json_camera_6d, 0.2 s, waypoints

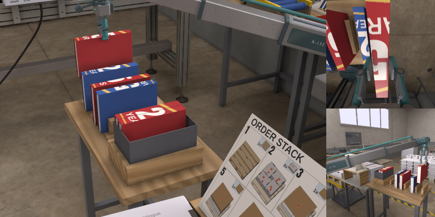R -246 -304 1819, -1 87 49, -44 -45 78, 34. Camera 935, 1 -87 -50
{"arm": {"position": [-0.246, -0.304, 1.819], "rotation": [-0.897, 0.214, -0.387, -0.442, -0.446, 0.778], "gripper": 0.034}}

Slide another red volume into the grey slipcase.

{"arm": {"position": [-0.237, -0.362, 1.770], "rotation": [-0.897, 0.211, -0.388, -0.442, -0.448, 0.777], "gripper": 0.000}}
